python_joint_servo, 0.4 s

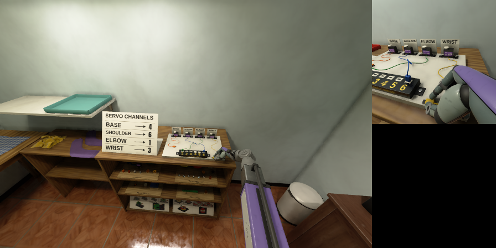R joints -1 86 78 49 -58 -13, 690 170 33, -12 66 -74, 98 19 1, 0, tips 16 38 121, 16 59 122, 7 34 80, -8 30 72, -17 31 65. Torso joints 555. Base. Camera 42 195 705, 81 23 -55, 27 -96 0
arm.servo_j([-0.010, 1.510, 0.078, 0.855, -1.006, -0.219])
arm.gripper.move(0.000)
arm.move_thumb(0.016, 0.038, 0.121)
arm.move_index(0.016, 0.059, 0.122)
arm.move_middle(0.007, 0.034, 0.080)
arm.move_ring(-0.008, 0.030, 0.072)
arm.move_little(-0.017, 0.031, 0.065)
torso.move(0.555)
base.move(0.000, 0.000, 0.000)

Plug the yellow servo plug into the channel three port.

arm.servo_j([0.003, 1.438, 0.052, 1.084, -0.859, -0.533])
arm.move_thumb(0.017, 0.040, 0.120)
arm.move_index(0.017, 0.057, 0.122)
arm.move_ring(-0.008, 0.030, 0.071)
arm.move_little(-0.017, 0.031, 0.066)
